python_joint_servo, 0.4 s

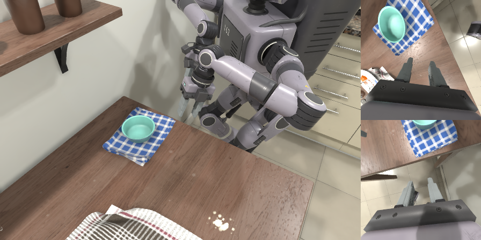R joints 112 -8 -95 95 -91 70 66, 351 148 881, 32 26 -91, 64 -77 1, 36. L joints 110 72 -92 120 -90 92 -40, 413 331 906, 30 2 -95, -95 -4 -30, 42. Torso joints 221. Camera 587 935 1486, -17 -69 -70, -97 22 2
right.servo_j([1.960, -0.142, -1.650, 1.661, -1.583, 1.227, 1.156])
right.gripper.move(0.036)
left.servo_j([1.925, 1.255, -1.598, 2.098, -1.562, 1.597, -0.692])
left.gripper.move(0.042)
torso.move(0.221)

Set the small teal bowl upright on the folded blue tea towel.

right.servo_j([1.960, -0.143, -1.651, 1.659, -1.585, 1.227, 1.158])
left.servo_j([1.928, 1.265, -1.594, 2.103, -1.555, 1.608, -0.696])
